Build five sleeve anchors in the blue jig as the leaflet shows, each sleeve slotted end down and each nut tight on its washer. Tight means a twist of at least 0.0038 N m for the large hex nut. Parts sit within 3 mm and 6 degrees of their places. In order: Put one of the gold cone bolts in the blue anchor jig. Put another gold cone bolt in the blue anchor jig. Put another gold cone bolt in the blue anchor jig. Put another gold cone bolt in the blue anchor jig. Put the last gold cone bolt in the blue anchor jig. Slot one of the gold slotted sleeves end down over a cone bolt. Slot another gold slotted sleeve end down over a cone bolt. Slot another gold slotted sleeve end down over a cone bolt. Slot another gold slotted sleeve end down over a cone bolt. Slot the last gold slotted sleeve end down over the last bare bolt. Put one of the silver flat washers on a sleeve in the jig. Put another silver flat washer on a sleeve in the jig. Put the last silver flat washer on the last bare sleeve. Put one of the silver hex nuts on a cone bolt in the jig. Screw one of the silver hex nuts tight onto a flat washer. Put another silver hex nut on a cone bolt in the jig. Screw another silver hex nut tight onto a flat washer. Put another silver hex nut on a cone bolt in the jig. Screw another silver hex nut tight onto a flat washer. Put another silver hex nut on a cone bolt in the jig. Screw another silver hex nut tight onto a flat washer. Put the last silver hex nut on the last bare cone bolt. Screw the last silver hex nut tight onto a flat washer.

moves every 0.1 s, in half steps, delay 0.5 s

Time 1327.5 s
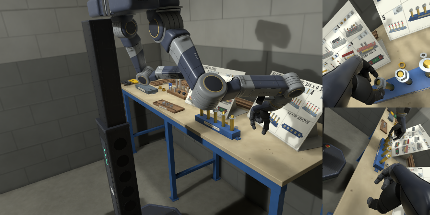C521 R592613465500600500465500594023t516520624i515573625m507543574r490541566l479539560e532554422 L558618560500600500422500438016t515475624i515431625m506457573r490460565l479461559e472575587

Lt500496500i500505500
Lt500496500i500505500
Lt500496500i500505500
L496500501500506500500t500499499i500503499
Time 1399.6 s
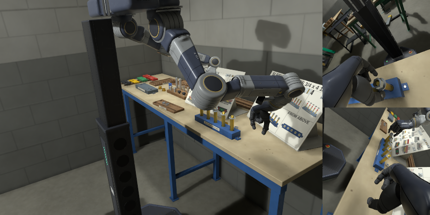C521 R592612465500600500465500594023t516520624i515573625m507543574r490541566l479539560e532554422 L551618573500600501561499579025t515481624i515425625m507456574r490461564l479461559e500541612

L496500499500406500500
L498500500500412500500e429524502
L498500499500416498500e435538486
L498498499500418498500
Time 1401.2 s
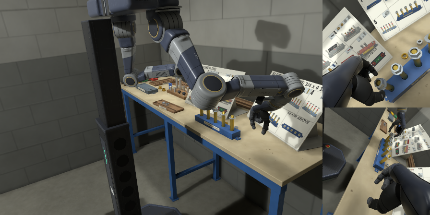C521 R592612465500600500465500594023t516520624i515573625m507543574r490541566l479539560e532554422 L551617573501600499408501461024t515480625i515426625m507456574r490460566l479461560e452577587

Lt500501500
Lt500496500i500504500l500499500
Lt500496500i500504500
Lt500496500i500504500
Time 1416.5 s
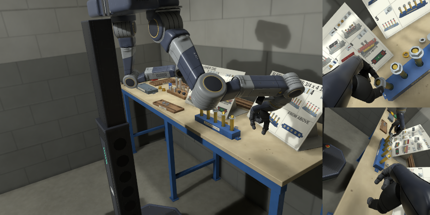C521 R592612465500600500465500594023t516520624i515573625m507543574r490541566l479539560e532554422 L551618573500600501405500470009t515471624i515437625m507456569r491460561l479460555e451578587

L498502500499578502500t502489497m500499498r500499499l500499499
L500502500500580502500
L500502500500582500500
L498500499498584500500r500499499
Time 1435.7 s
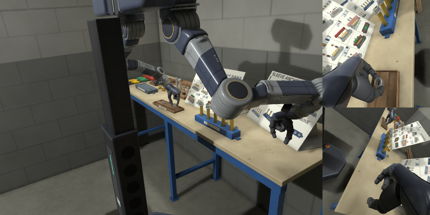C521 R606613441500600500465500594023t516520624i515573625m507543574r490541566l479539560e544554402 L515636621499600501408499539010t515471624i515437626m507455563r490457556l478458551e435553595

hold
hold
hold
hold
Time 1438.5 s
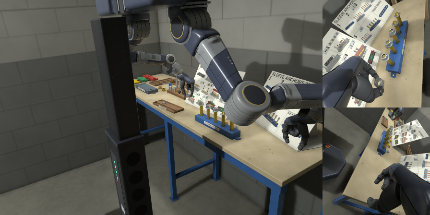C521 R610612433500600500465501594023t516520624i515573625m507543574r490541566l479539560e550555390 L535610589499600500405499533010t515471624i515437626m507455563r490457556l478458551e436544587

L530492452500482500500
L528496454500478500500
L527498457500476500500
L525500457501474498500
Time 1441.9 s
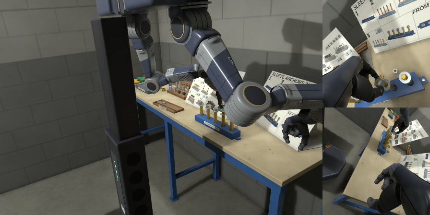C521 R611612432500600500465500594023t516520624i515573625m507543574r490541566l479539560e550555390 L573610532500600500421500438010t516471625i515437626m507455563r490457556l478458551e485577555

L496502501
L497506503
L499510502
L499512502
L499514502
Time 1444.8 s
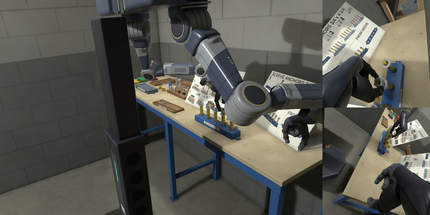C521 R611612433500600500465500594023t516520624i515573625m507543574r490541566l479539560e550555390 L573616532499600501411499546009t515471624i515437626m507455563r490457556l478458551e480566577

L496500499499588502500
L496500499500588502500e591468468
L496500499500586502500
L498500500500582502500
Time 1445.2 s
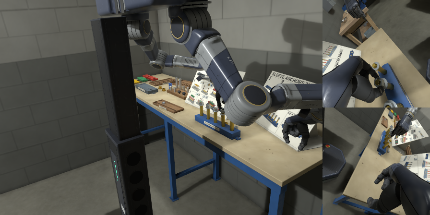C521 R611612432500600500465501594023t516520624i515573625m507543574r490541566l479539560e550555390 L573616533500600501458499591009t515470624i515437626m507455563r490457556l478458551e493553587

L498500500500572500500e571472451
L496500499500562500500
L496500501500552502500
L496500501500544502500
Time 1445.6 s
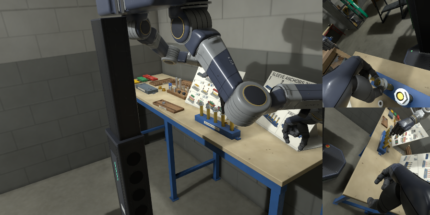C521 R611613433500600500465500594023t516520624i515573625m507543574r490541566l479539560e550555390 L573616533500600501523499597009t515470624i515437626m507455563r490457556l478458551e510548583

L496500501502526501500
hold
hold
L496500499500500500500t500493499i501508498
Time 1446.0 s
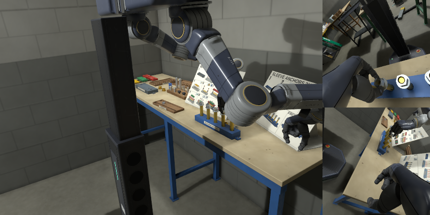C521 R611612432500600500465500594023t516520624i515573625m507543574r490541566l479539560e550555390 L573616532500600500568500573009t515470624i515437626m507455563r490457556l478458551e524542573

Lt500498499i500503499
Lt500501500i500499500
Lt501502500i500498500
Lt501503500i500497500
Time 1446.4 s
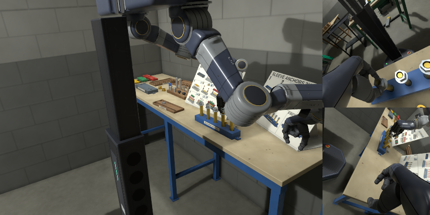C521 R611613432500600500465500594023t516520624i515573625m507543574r490541566l479539560e550555390 L573616533500600500579500562009t515470624i515437626m507455563r490457556l478458551e529540568

Lt500504500i499496500
Lt500510500i500489499m500501505r500502504l501502502
Lt500507500i500491499m500502507r500501503l500501503
Lm499501508r500502507l501502506
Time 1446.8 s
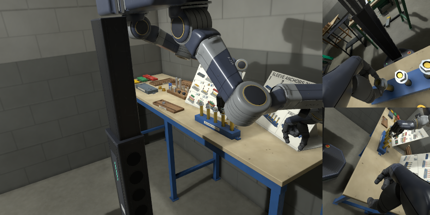C521 R611612433500600500465500594023t516520624i515573625m507543574r490541566l479539560e550555390 L573616533500600500579500562011t515472624i515435626m507455563r490457556l478458551e529540568

Li500499500m499500506r500500504
L496498501500496500500m500499504r500500504l500500503
L496498501500474500500r500500502l500500502
L496498501500446500500r500500502l500500502e464512539
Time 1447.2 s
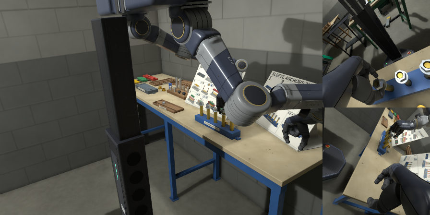C521 R611612432500600500465500594023t516520624i515573625m507543574r490541566l479539560e550555390 L573616532500600500579500562022t515479624i515428626m507456566r490458558l478459552e529541568

L496498501500426498500m500500501
L496498501500414498500r500501501
L498498499500408498500r500501501e419530550
L498498499500406500500
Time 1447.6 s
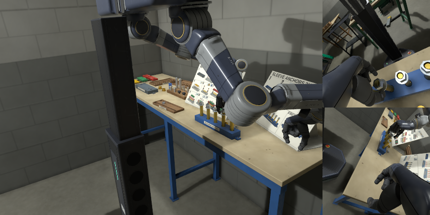C521 R611612432500600500465500594023t516520624i515573625m507543574r490541566l479539560e550555390 L573616532499600501576500565026t515481624i515425625m506456573r490459563l479460557e528541568

L498500500500404500500
L498500500500402500500e413528522
L496498501500408500500
L496498501500414498500
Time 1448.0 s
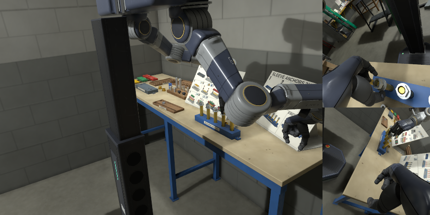C521 R611612433500600500465500594023t516520624i515573625m507543574r490541566l479539560e550555390 L573616532500600501527499596026t515481624i515425625m507456574r490459565l479461559e516546579

L498500499500416498500
L498500499500418500500
L500500500502416500500
L500500500502412500500
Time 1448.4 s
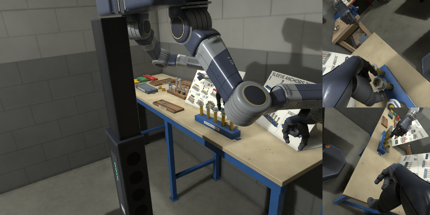C521 R611612432500600500465500594023t516520624i515573625m507543574r490541566l479539560e550555390 L573616532499600501455499589026t515481624i515425625m507456574r490460566l479461559e497552587

L499498502502410500500
L497500505502406500500
L497502503502406501500t500496500i500504500e511542405
L495504503502414501500t500497500
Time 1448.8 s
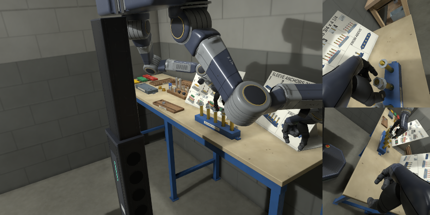C521 R611612433500600500465500594023t516520624i515573625m507543574r490541566l479539560e550555390 L573616532499600500411499545026t515481624i515425625m507456574r490460566l479461559e483559584

L495504503502428501500t500492499i501508499m500500498r500500498l500500498
L495504503502456501500t499500500i501502500m499500500r500500501l500501500
Lt500496499i501505499m500500499r500500499
Lt500502501i500498501m500500501r500500501l500500501
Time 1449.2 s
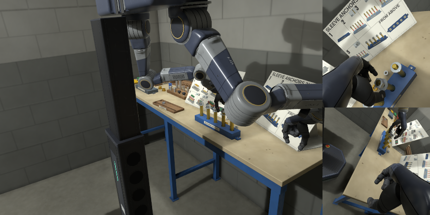C521 R610612432500600500465500594023t516520624i515573625m507543574r490541566l479539560e550555390 L573615532500600499403500477026t515481624i515425625m507456574r490460566l479461559e476575563

Li499498500m500500501
Lr500500501
hold
L498500499
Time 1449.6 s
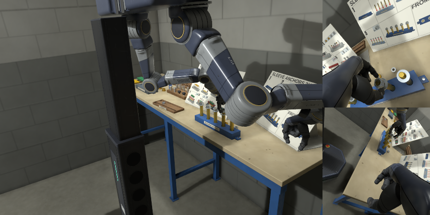C521 R611613432500600500465500594023t516520624i515573625m507543574r490541566l479539560e550555390 L573616533500600501421500438018t515476624i516431625m506456573r490460565l479461559e483577554

hold
L498500500
hold
L496500501
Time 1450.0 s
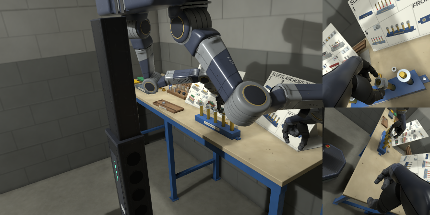C521 R610612432500600500465500594023t516520624i515573625m507543574r490541566l479539560e550555390 L573616533500600501421500438020t515478625i515429625m506456574r490460566l478461559e483577554

hold
Lt500493499i500504500
hold
Lt500494500i500504500
Lt500497500i500504500
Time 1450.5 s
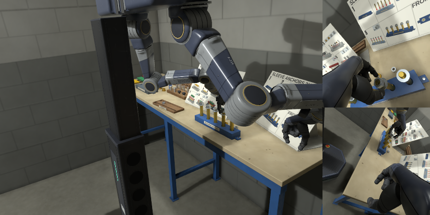C521 R611612433500600500465500594023t516520624i515573625m507543574r490541566l479539560e550555390 L573616532500600501421500438020t515478625i515429625m506456574r490460566l478461559e483577554

Lt500497500i500504500
Lt500496500i500504500
L498500500500510500500t500499500i500501500
L498500500500528500500t500495498i500505498m500500499r500500499l501500499e479502507
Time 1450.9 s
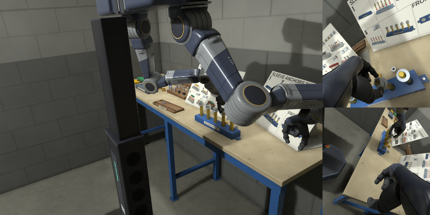C521 R611612432500600500465500594023t516520624i515573625m507543574r490541566l479539560e550555390 L573616532500600501421500438013t515472624i515432625m506456574r490460566l478461559e483577554

L496500501498548500500t501491497i501510497m500500497r500500497l501500497
L494500501498562500500t501489497i502510497e462496523
L496498501500572500500m500500497r500500497l501500497
L496500501500582500500m500500497r500500497l500500498e495466583
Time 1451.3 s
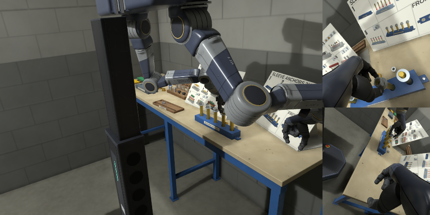C521 R611612432500600500465500594023t516520624i515573625m507543574r490541566l479539560e550555390 L573616532500600501421500439010t515471625i515434626m506456574r490460566l478461559e483577554

L496500501498586500500i501510497m500500497l500500498
L497500503498586500500m500500497r500500497l500500498
L496500501498586500500
L496500501499586502500m500500497r500499497l500499498
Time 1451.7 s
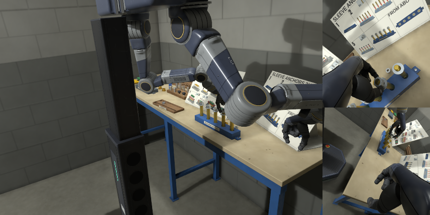C521 R611612432500600500465500594023t516520624i515573625m507543574r490541566l479539560e550555390 L573616532499600501403499475009t515470624i516436625m506456571r490460563l479461557e477577556

L499500502499586502500
L498500500498586500500i501509498m500500497r500499498l500499498
L498500500498586500500
L498500499498588500500
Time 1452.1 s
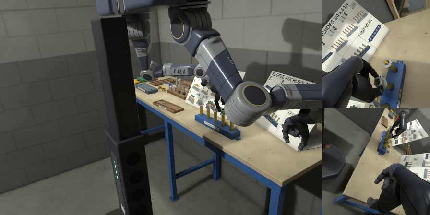C521 R611612433500600500465500594023t516520624i515573625m507543574r490541566l479539560e550555390 L573617532500600501408499539009t515470624i516436625m506456568r490460560l479461554e479567576

L498500499498588500500m500499498r499499499l500499499
L498500499500588500500
L498500499500586502500e591468460
L498500499500584502500r500498499
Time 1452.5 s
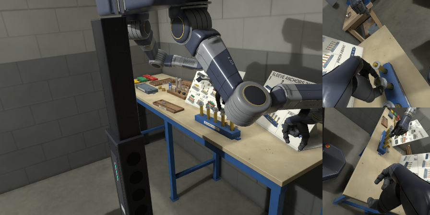C521 R611612433500600500465501594023t516520624i515573625m507543574r490541566l479539560e550555390 L573617533499600501450499587009t515470624i515436625m506456565r490459557l479460552e492552589

L498500499500578502500
L496498499500568502500
L496498499500558502500e553478455
L496500499500548502500
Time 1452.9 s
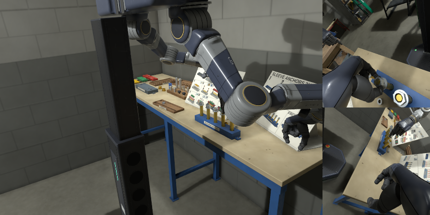C521 R611612433500600500465501594023t516520624i515573625m507543574r490541566l479539560e550555390 L573617533501600501514499599009t515469624i515436625m506455562r490458556l478459551e508548584

L496500499500534500500t501495499i501505499
L496500499500516500500t500501500i500501500
Lt500502500i500499500
Lt500503500i500497500
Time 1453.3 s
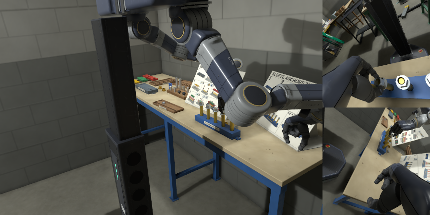C521 R611613432500600500465500594023t516520624i515573625m507543574r490541566l479539560e550555390 L573617533500600500564500576009t515469624i515436625m506455562r490457556l478458551e523542574

Lt500503500i500496500
Lt500508500i500492500m500501503r500501502l500501501
Lt500508500i500493500m500501507r500504504l501502505
Lm500501509r500501505l500501504
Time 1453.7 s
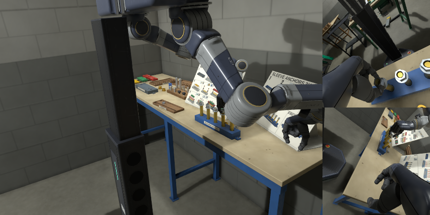C521 R611612432500600500465500594023t516520624i515573625m507543574r490541566l479539560e550555390 L573617532500600500579500562011t515471624i515435625m506455562r490457556l478458551e529540568

L496498501t500503500i500498500r500501503l501502504
Lm500500505r500499504l500501504
L496498501500486500500l501501504
L496498501500460500500r500499503l500499503
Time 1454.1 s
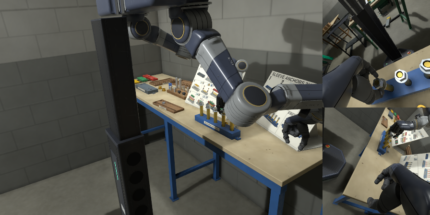C521 R611612433500600500465500594023t516520624i515573625m507543574r490541566l479539560e550555390 L573617532499600500579500562021t515478624i515427625m506456565r490458558l478460552e529540568

L496498501500436498500r500500502l500500502e453516546
L497498503501418498500l500500501
L497498503500410500500r500501501
L496498501500408500500r500501501e415530549
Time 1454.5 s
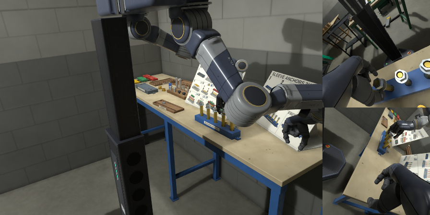C521 R611612432500600500465500594023t516520624i515573625m507543574r490541566l479539560e550555390 L573617532499600500578500563025t515481624i515425625m506457573r490459562l478461557e529540568

L498498499500404498500
L498500499500402498500e411526533
L498498499500406500500
L496498501500412500500
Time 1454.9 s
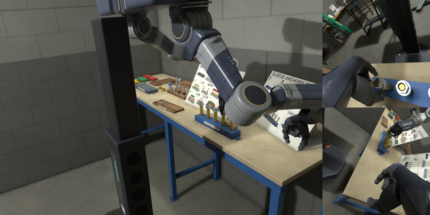C521 R611612433500600500465500594023t516520624i515573625m507543574r490541566l479539560e550554390 L573617533500600501536499593025t515481624i515425625m506457574r490459565l478461560e519544578

L498500500500418500500
L498500499500420500500
L498500499500420498500
L498498500501418498500
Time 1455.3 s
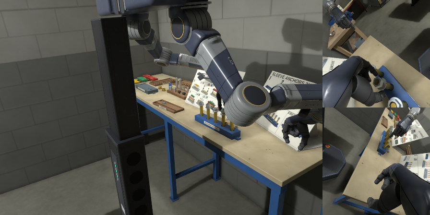C521 R610612433500600500465500594023t516520624i515573625m507543574r490541566l479539560e550555390 L573617532499600501456499590025t515481624i515425625m506457574r490460566l479461560e495551588

L498498500502414500500
L499500502502408500500
L499502504502404501500
L497502503502408501500t500499500e517538408
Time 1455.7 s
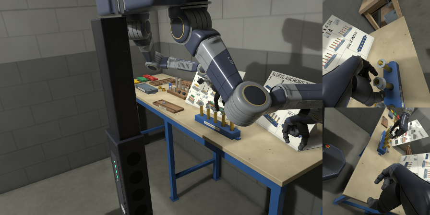C521 R611612433500600500465500594023t516520624i515573625m507543574r490541566l479539560e550555390 L573617532500600500412500547025t515481624i515425625m506457574r490460566l479461560e484559585

L494504501502416501500t500495500i500505500l500500499
L495504503502436501500t500499500i500501500l501500500
L495504503502466501500t500496500i500504500
L495500503t500499500i500501500
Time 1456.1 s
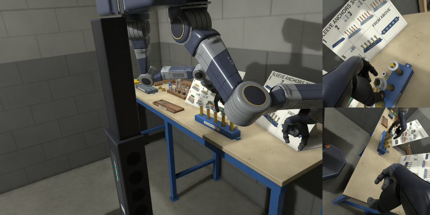C521 R610612433500600500465501594023t516520624i515573625m507543574r490541566l479539560e550555390 L573616532500600499401500490025t515481624i515425625m506457574r490460566l479461560e477572569

Lt500498500i500503500
Lt500500501i499500500
Lt500501500m500500501
Lt500498500i500502500
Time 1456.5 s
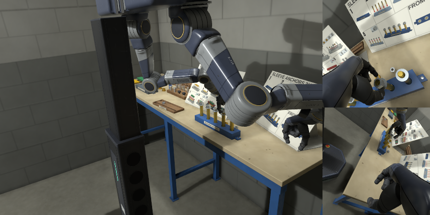C521 R611613432500600500465500594023t516520624i515573625m507543574r490541566l479539560e550555390 L573616532500600500420500440021t515479624i515428625m506457574r490460566l479461559e482577554

Lt500494500i500505500
hold
Lt500495500i500505500
Lt500495500i500505500
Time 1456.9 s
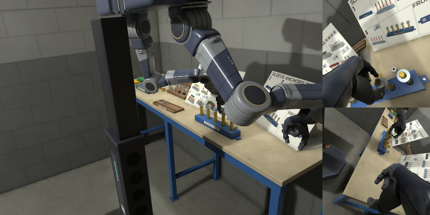C521 R610612433500600500465500594023t516520624i515573625m507543574r490541566l479539560e550555390 L573616532500600501422500438019t515477625i515429625m506457574r490460566l479461559e484577554

Lt500495500i500505500
Lt500498499i500503499
Lt500494498i501507498m500500498r500500499l500500499
Lt501489496i502511496m500500497r500500497l500500497
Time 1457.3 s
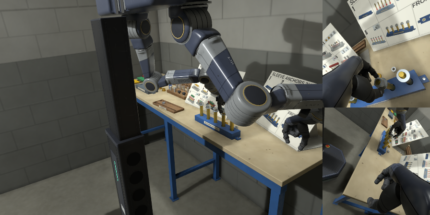C521 R611613433500600500465500594023t516520624i515573625m507543574r490541566l479539560e550555390 L573616532500600501421500438012t515472625i515433625m507457574r490460566l479461559e484577554

Lt501488497i502511497m500500497
L496498501500502500500t501488497i502511497m500500497r500500497l501500497
L496500501500516500500m500500497r500500497l501499497
L498500500498534500500m500500497e474502510
L496500501498552500500m500500497r500500497l500500498e466498520
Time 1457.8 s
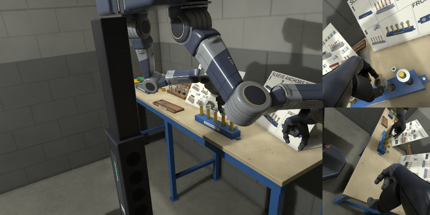C521 R611612432500600500465500594023t516520624i515573625m507543574r490541566l479539560e550555390 L573616532500600501421500438009t515471625i515436625m507457574r490460565l479461559e484577554

L496502501500566500500m500500497l500500498
L498502500500576500500m500500497r500499497e482476562
L498500500498582500500
L496502501498586500500m500500497l500499499
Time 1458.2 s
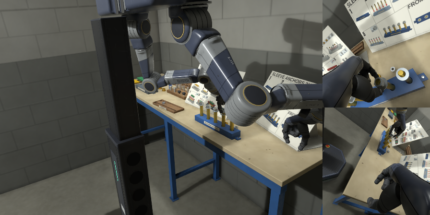C521 R611613432500600500465500594023t516520624i515573625m507543574r490541566l479539560e550555390 L573616532499600501416500445009t515470624i516436625m507456570r490460561l480461555e482577554

L496502501498588500500
L494502501499584502500m500499498r499499499
L497502503499582502500
L499502502498582500500t502488497r500499499l500499499
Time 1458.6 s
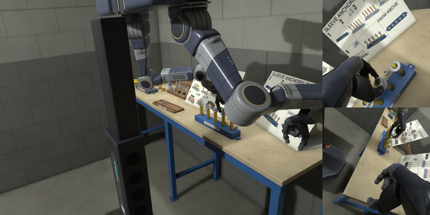C521 R610612432500600500465500594023t516520624i515573625m507543574r490541566l479539560e550555390 L573616532499600501400499495009t515470624i516436625m507456566r490459558l479460553e476575563

L499502502500582500500
L498502500500584500500
L498502499498586500500
L497502497499588502500
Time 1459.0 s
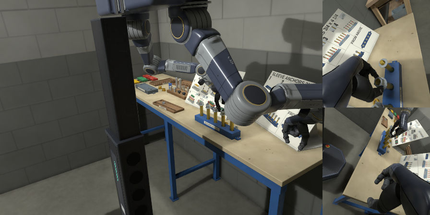C521 R611612433500600500465501594023t516520624i515573625m507543574r490541566l479539560e550555390 L572617532499600501418499557009t515470624i516436625m507456563r490458557l479459552e483560584

L497502497499588502500e588474465
L496502499499586502500
L496502499500584502500
L496502499500578502500
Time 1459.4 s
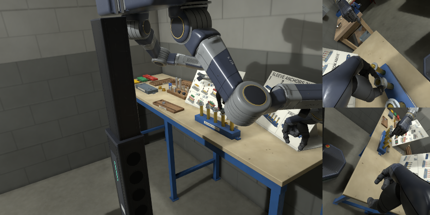C521 R611612432500600500465500594023t516520624i515573625m507543574r490541566l479539560e550555390 L573617533500600501467499594009t515470624i516436625m507455563r490458556l478459551e496550589

L496500499500568502500e564476450
L496500499500556502500
L496502499500548502500t501489497r499499499
L494502499502532500500t501495499i501505499
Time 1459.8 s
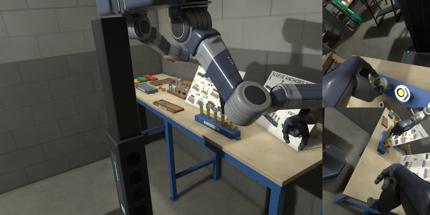C521 R611613433500600500465501594023t516520624i515573625m507543574r490541566l479539560e550555390 L573617533500600500531500595009t515469624i516436625m507455563r490458556l478459551e514545582

L494500499502514500500t500501500i500499500r500501500
Lt500502500i500498500r501501500
Lt500503500i500497500
Lt500503500i500497500
